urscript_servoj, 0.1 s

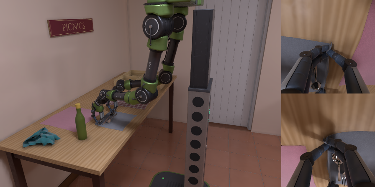R joints -16 6 78 -17 -41 -155, 574 -105 26, 10 1 -99, -99 0 -10, 0, tips 0 -5 146, 12 7 147, -12 6 147. L joints -17 7 77 -19 -41 -153, 578 101 25, 11 0 -99, 99 1 11, 0, tips 0 6 146, 12 -7 147, -12 -6 147. Torso joints 759. Base. Camera -222 1261 726, 35 -87 -34, -93 -36 -3
servoj([-0.2802, 0.1048, 1.3674, -0.3038, -0.7091, -2.7084]) # right
rq_move(255) # right
set_thumb([0.000, -0.005, 0.146]) # right
set_index([0.012, 0.007, 0.147]) # right
set_middle([-0.012, 0.006, 0.147]) # right
servoj([-0.2910, 0.1198, 1.3463, -0.3285, -0.7073, -2.6789]) # left
rq_move(255) # left
set_thumb([0.000, 0.006, 0.146]) # left
set_index([0.012, -0.007, 0.147]) # left
set_middle([-0.012, -0.006, 0.147]) # left
set_torso([0.759])
set_base([0.000, 0.000, 0.0000])

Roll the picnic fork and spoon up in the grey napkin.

servoj([-0.2932, 0.0514, 1.4207, -0.3839, -0.6395, -2.6417]) # right
set_thumb([0.000, 0.013, 0.137]) # right
set_index([0.012, -0.007, 0.140]) # right
set_middle([-0.012, -0.008, 0.141]) # right
servoj([-0.2991, 0.0637, 1.4045, -0.3997, -0.6409, -2.6199]) # left
set_thumb([0.000, -0.012, 0.136]) # left
set_index([0.012, 0.008, 0.140]) # left
set_middle([-0.012, 0.008, 0.140]) # left
set_base([0.000, 0.000, 0.0001])
